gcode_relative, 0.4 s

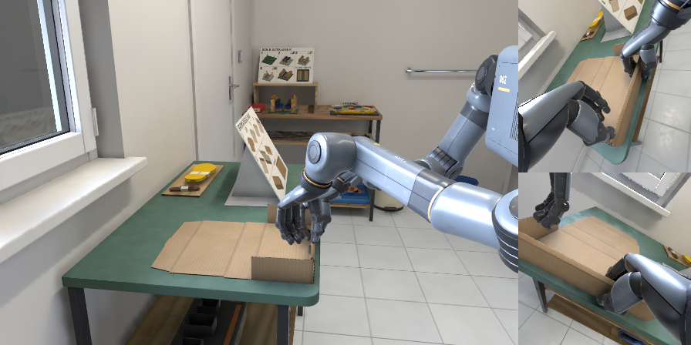R 532 -57 23, 0 21 -98, 100 0 0, 3, tips 17 35 122, 24 55 123, 6 56 124, -13 57 120. L 543 101 96, -15 5 -99, -78 61 15, 23, tips 17 -25 124, 25 -68 125, 6 -60 125, -14 -65 121. Base. Camera 514 920 489, 15 -94 -29, -99 -16 -1

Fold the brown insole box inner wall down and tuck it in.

T1 G91 G1 X0.0 Y0.0 Z0.0 A0.0 B0.0 C0.0 S0.0
T2 G91 G1 X-4.4 Y-6.8 Z-0.7 A1.3 B2.3 C15.7 S7.0
T2 M100 (thumb) 0.0 -6.1 0.1
T2 M100 (index) -0.7 7.2 0.1
T2 M100 (middle) 0.0 7.2 0.2
T2 M100 (ring) 0.5 6.0 0.0
